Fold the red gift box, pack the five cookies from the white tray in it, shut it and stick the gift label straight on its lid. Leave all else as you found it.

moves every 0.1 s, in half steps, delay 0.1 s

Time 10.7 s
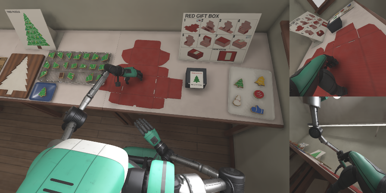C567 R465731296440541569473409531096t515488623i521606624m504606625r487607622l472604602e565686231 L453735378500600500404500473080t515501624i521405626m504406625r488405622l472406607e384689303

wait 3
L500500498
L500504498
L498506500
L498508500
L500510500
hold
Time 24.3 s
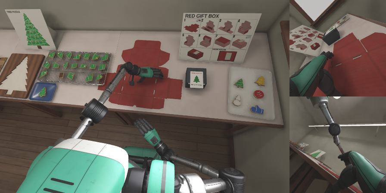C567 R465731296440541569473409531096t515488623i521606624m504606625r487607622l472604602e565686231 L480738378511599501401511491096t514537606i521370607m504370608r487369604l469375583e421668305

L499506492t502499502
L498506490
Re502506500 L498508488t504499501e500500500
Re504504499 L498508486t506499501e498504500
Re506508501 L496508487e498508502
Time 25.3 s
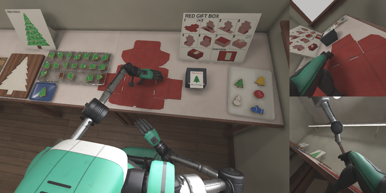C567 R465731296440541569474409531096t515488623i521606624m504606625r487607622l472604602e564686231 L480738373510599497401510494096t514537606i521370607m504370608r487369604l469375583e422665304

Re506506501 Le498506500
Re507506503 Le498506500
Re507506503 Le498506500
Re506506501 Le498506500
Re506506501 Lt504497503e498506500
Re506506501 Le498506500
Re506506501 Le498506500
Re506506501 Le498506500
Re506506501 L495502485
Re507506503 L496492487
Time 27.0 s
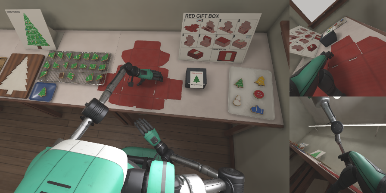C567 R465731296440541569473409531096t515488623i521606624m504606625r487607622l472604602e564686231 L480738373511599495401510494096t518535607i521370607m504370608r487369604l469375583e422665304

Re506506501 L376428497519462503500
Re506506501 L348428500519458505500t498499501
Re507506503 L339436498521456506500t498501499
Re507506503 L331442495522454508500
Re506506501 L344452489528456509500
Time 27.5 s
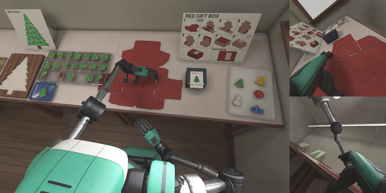C567 R465731296440541569474409531096t515488623i521606624m504606625r487607622l472604602e564686231 L466732378507599490401505488096t515535607i521370607m504370608r487369604l469375583e417662307

Re506506501 L370468476532458511500t500501499
Re506506501 L380470474
Re506506501 L409476465539462505500
Re506506501 L428480460
Re506506501
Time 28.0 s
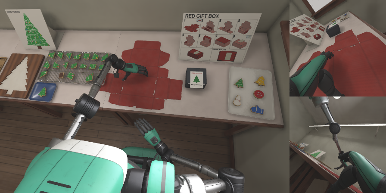C567 R465731296440541569474409531096t515488623i521606624m504606625r487607622l472604602e564686231 L454731380501599486401499484096t515536606i521370607m504370608r487369604l469375583e412661309

Re507506503
Re507506503
Re506506501
Re506506501
Re506506501
L500500500500500500500
hold
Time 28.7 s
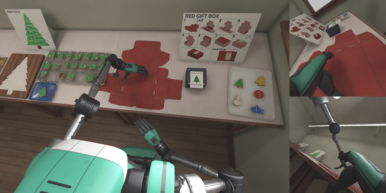C567 R465731296440541569474409531096t515488623i521606624m504606625r487607622l472604602e564686231 L455731380501599486401499484096t515536606i521370607m504370608r487369604l469375583e412661309

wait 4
Lt500498503i500504504m500501502
Lt504491509i500510510m500507507r500504504l500502502
Lt501483513i500517513m500511510r500512510l501506507
Lt501480513i500523514m500520514r500515513l502514514
Lt501485509i500515508r500517512l502517516
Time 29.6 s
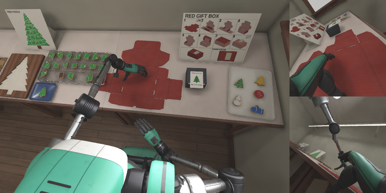C567 R465731296440541569473409531096t515488623i521606624m504606625r487607622l472604602e564686231 L455731380501599486401499484096t517524617i521383618m504378617r487377611l470379588e412661309

Lm500512506
Lt498497501r500509504l500506504
Ll501503502
Lr500502501
L500498500l501502501
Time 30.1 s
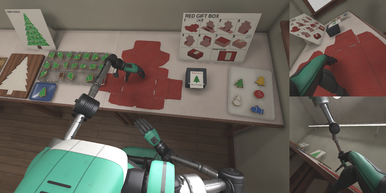C567 R465731296440541569473409531096t515488623i521606624m504606625r487607622l472604602e564686231 L455731380501599486401499484096t515513623i521395624m504393625r487393621l472394601e412661309

L499498504l500501501
L497498509502498500500
L496500511504496499500
L496498511504496499500e476520502
L494498511504496501500e454542502
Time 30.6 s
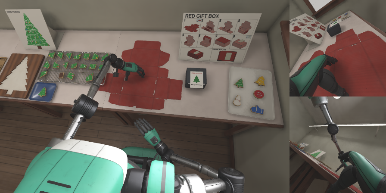C567 R465731296440541569473409531096t515488623i521606624m504606625r487607622l472604602e564686231 L454730382502599487402500483096t515512623i521395624m504393625r488393622l472396602e408665309

L489498508504496501500
L487496506506494501500
L486494500508494501500e445548489
L486494492508494501500
L486492488506494501500
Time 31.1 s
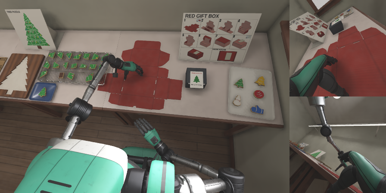C567 R465731296440541569473409531096t515488623i521606624m504606625r487607622l472604602e564686231 L451729384501600493402499478096t515512623i521395624m504393625r488393622l472396602e394677308

L487494482506494501500
L488492480506496501500
L490494477506496501500
L492494479
L495496485502500500500
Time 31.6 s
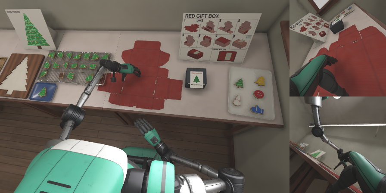C567 R465731296440541569473409531096t515488623i521606624m504606625r487607622l472604602e564686231 L448728379500600499404500473096t515512623i521395624m504393625r488393622l472396602e382685304

L498496490502500500500
hold
hold
hold
hold
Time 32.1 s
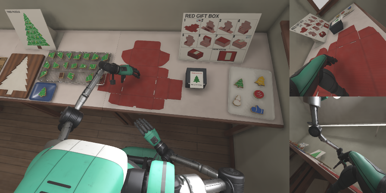C567 R465731296440541569473409531096t515488623i521606624m504606625r487607622l472604602e564686231 L447727377500600500404500473096t515512623i521395624m504393625r488393622l472396602e380686303

R496500499500498500500
R486498498498494500500
R473498497494488499500
R462496492492482499500
R456498489489478498500e495508505
R449498489489474494500
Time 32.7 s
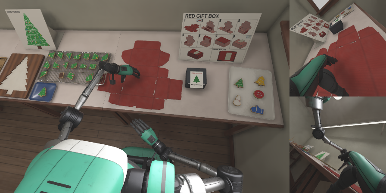C567 R457731295433545558469411533096t515488623i521606624m504606625r487607622l472604602e563687232 L448727377500600500404500473096t515512623i521395624m504393625r488393622l472396602e380686303

R445498485486470492500e492512510
R443500486484470489500
R445504485481472483500e489514516
R447506487480472479500e487516517
R456510489479476475500
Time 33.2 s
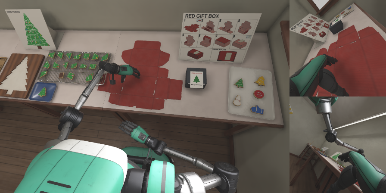C567 R443732290427559535452420535096t515488623i521606624m504606625r487607622l472604602e561690236 L448727377500600500404500473096t515512623i521395624m504393625r488393622l472396602e380686303

R463508498479482471500
R475510506478490467500e483516521
R485510517479498463500e483518517
R497506529483510462500e481516522
R509498539485518462500
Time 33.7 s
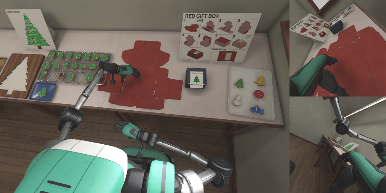C567 R437736292448584513427448544096t515488623i521606624m504606625r487607622l472604602e556695243 L448727377500600500404500473096t515512623i521395624m504393625r488393622l472396602e380686303

R521492549488528464500e482514523
R530484556490536467500
R537476561493544471500e480512524
R543466560496548474500
R549458558501552480500e480508526
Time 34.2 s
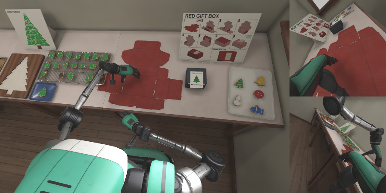C567 R446732307479596517436473572096t515488623i521606624m504606625r487607622l472604602e551698249 L447727377500600500404500473096t515512623i521395624m504393625r488393622l472396602e380686303

R552454552502554486500
R553450548505556491500e481506522
R554448539505554495500
R550448532506550497500
R547454522506546499500e485504519
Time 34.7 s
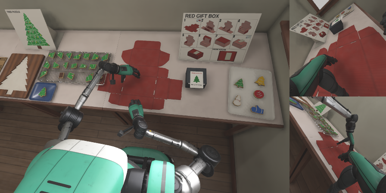C567 R461719319496597526477474594096t515488623i521606624m504606625r487607622l472604602e546700254 L447727377500600500404500473096t515512623i521395624m504393625r488393622l472396602e380686303

R542460517506542501500
R535466512505534503500
R525472506505526503500
R519480503504518501500e495498509
R511490502502510500500
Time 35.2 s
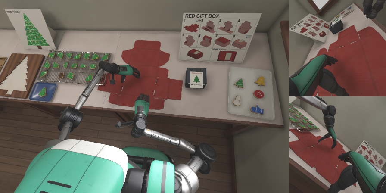C567 R469710322501595530504470595096t515488623i521606624m504606625r487607622l472604602e544701256 L448727377500600500404500473096t515512623i521395624m504393625r488393622l472396602e380686303

R504496501
R500500500500502500500
hold
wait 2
Ri499500500m500495500r500499500
Ri497500500m500471496r500482501l500494503
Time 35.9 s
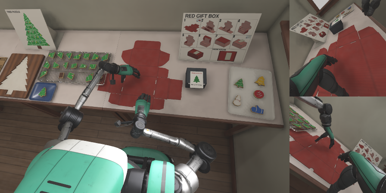C567 R470710323502595531508469595096t515488623i521606624m504606625r487607622l472604602e544700257 L448727377500600500404500473096t515512623i521395624m504393625r488393622l472396602e380686303

Ri496500500m501447477r501452490l503467506
Ri495500500m502448460r502438461l507440489
Rm502470456r502457450l507444460
Rm501490472r501483461l502471455
Rl501495472
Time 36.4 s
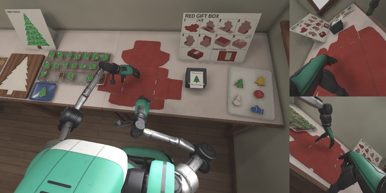C567 R470710323502595531508469595072t515488623i515605624m506545581r489541579l479538579e544700257 L448727377500600500404500473096t515512623i521395624m504393625r488393622l472396602e380686303

Rm500499497r500500496
Rr501500498l501500498
R500502502t500505502i500489502r501500496l500500496 Lt500495501i500505501m500506500r500505500l500503502
R499510504t500510501i500484500r500500496 L498502498t500490501i500510501m500511500r500511500l500507504
R498520511498502500500t500511501i500484496 L498506498t500487501i500511500m500513500r500512500l500508504
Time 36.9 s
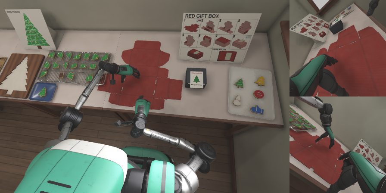C567 R470710323502595531508469595066t515490624i515599625m506544575r490540568l479539561e544700257 L448727377500600500404500473096t515509624i521399626m504397625r488396622l472397603e380686303

R495530515498504500500t500511500i500488489 L500508500t500486500i500508499m500513500r500512500l501509504
R495538519498504500500t500510495i501489484 L500508502t500487500i500508499m500512500r500512500l501509503
R497540519498504500500t500511489i501490488 L500510500t500487500i500512500m500512500r500512500l500508502
R497540519496504501500t500512483i500497493 L500510500t500486500i501512500m500512500r500512500l500510501
R496540521496506501500t500510487i500497499 L500512500t500488500i501512500m500512500r500512500l500513500
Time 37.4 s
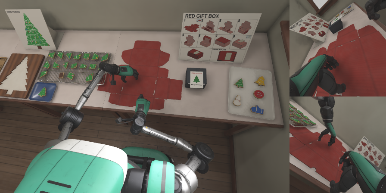C567 R469719327503596529511471595035t516510617i516577608m506544575r490540566l478539559e542702257 L447730377500600500404500473056t515488624i521416625m504417625r488416622l472412609e380687303

R496540521t500505498i501496499m500500499 L500512500t500490500i500512500m500512500r500512500l500513500
R495540519498504500500t500507503i502488497m500500497r500501498l501501499e490504504 L498512500t500491500i500512500m500510500r500511500l500512500
R497536517498504500500t500502498i500499500m500500499r500501500l501500500 L500508500t500497500i500505500m500505500r500505500l500506500
R498526513498504500500t500500496i499503501m500500501r500500501 L500506498t500498500i500504500m500503500r500504500l500504500
R499516506l500500501 L500504498m500501500l500502500
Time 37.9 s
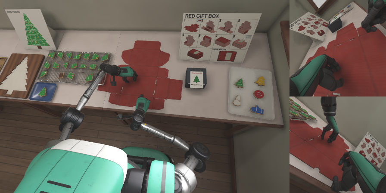C567 R468730333504597525515474595023t516520608i517572607m506543573r490541566l479539559e538705257 L447733377500600500404500473028t515475624i521432625m504432625r488432622l472430609e381688302

Rt501500498i500501500 Lt501488497i500507498m500503499
Ri500501500 Lt500499500i500501500m499500500
Lt501490498i500505499m500503500
Lt499504501i500497501m500499501
hold
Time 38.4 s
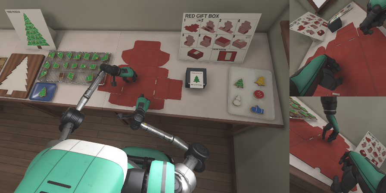C567 R468731333504597525515474595025t517520606i516574608m506544574r490540567l479539560e537705257 L447733377500600500404500473016t516467623i521437625m504435625r488433622l472431609e381688302

hold
L500502500
L500508500
L500514500
L500516498
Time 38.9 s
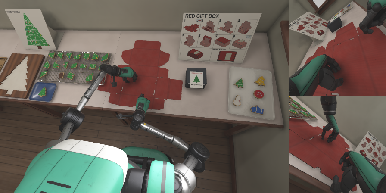C567 R468731333504597525515474595025t517520606i516575608m506544574r490540567l479539560e538705257 L447734377500600500404500473024t515473624i521434625m504433626r488433622l472431609e381688302

L500514498
L500516498
hold
L498514498t501500501
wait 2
L500514498
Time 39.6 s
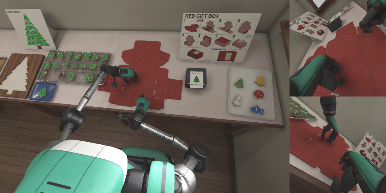C567 R468731333504597525515474595025t517520606i516575608m506544574r490540567l479539560e538705257 L447735377500600500404500473023t515472624i521434625m504433625r488433622l472431609e382688302

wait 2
R499508504496500501500 Lt501500500
R497516507490500502500 L498512500
R495518507486500502500
R495518507486500502500
R495518505488500502500
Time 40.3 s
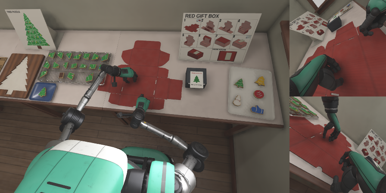C567 R467734333503598518516481597025t517520606i516575608m506544574r490540567l479539560e536705258 L447735378500600500404500473024t515473624i521434625m504434625r488433622l472431609e382688302

R497518505488500502500
R499512504
hold
hold
hold
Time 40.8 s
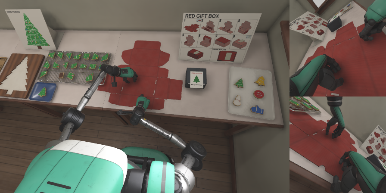C567 R467737334502599512516488598025t517520606i516575608m506544574r490540567l479539560e534706259 L447735378500600500404500473024t515473624i521434625m504433625r488433622l472431609e382688302

hold
L500512498m499500499
R500502502
hold
R500504500 Lt501499500m501500500
R500504500 Lm501500501
R500504502
R500504502
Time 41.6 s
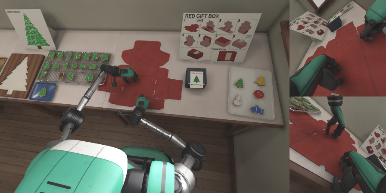C567 R467738334502599512516488598025t517520606i516575608m506544574r490540567l479539560e534706259 L447735377500600500404500473024t515473624i521434625m504433625r488433622l472431609e382688302

hold
R500502500
R500504500
Li499500501
R500504502
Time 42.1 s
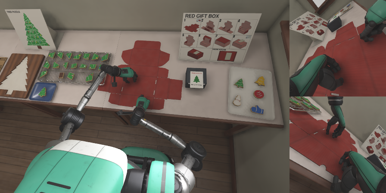C567 R466738334502599512516488598025t517520606i516575608m506544574r490540567l479539560e534706259 L447735377500600500404500473024t515473624i521434625m504434625r488433622l472431609e382688302

R500504502
Li500499500
R498504502
hold
hold
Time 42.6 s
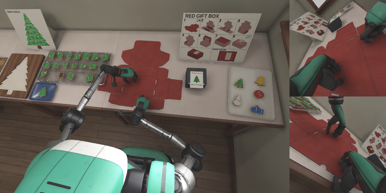C567 R466739334502599512516488598025t517520606i516575608m506544574r490540567l479539560e534706259 L448735377500600500404501473023t515473624i521434626m504434625r488433622l472431609e382688302

R500502500 Li500499500
Rt500499501
hold
Lt502499501i501498500
R500500502
hold
Li500501500
hold
Lt501500500
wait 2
L500516498
L500518498t501500499
L498520498
hold
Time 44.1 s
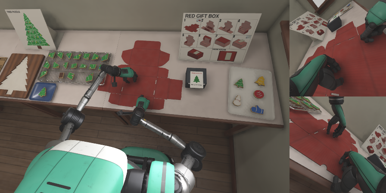C567 R466739334502599512516488598025t517519607i516575608m506544574r490540567l479539560e534706259 L447735378500600501404500473024t515473624i521434625m504434625r488433622l472431609e382688302

hold
Lt500499500
Rt499499500 Lt500498500i500501500m500501500
Lt500494499i499503499m500502499
L498520498t501489498i499506499m500503499
Rt500499499
R501502504
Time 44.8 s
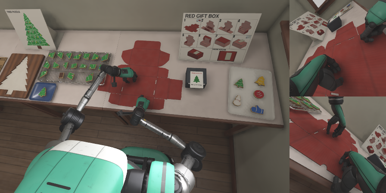C567 R466739334502599512516488598026t516518606i516575608m506544574r490540567l479539560e534706259 L447735377500600500404500473018t515471623i520439624m504436624r488433622l472431609e382688302

Rt500501500 L502520500t500493499i501500500
R503502506t502501500 Lt500496499i500498500m500499500
R503502506t501501500 Lt500497500i500497501
Rt501500500 Lt500498500i500497501m500498501
R501502506 Lt500499501
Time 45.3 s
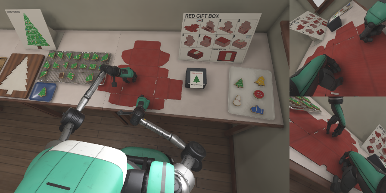C567 R466739334502599512516488598025t517519606i516575608m506544574r490540567l479539560e534706259 L447735377500600500404500473018t515471624i521438624m504436625r488433622l472431609e382688302

Lt500499500
R501502506 Li500497500
R501502506t499500501 Lt500499500i500497500m500499500
R501502506 Lt500499500
R501502504
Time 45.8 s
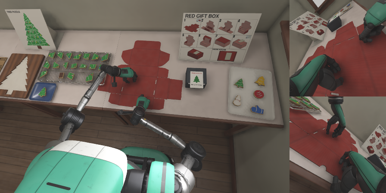C567 R467739335502599512516488598025t517519607i516575608m506544574r490540567l479539560e534706259 L447735377500600500404500473021t515472624i521435625m504435625r488433622l472431609e382688302

Lt500498500i500500501
Rt499501500
hold
Li500499500
Rt499501499
hold
L500522498t500498500
R501504504
R501504506 Lt500497500
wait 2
Rt500501500 L500522500t500498500
hold
R503502506 Lt500499500
R501500506 Li500499500
R501496506
